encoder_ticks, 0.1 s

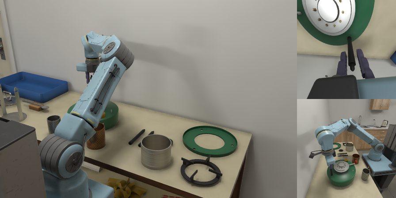R joints 6 54 70 75 -80 101 -169, 582 266 169, -2 0 -100, -30 96 0, 23. Torso joints 455. Camera -472 -569 668, 81 41 -41, 46 -89 1
2116,2661,2840,2901,1136,3199,127,23,455

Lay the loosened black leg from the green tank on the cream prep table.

2104,2662,2816,2867,1176,3235,277,23,455
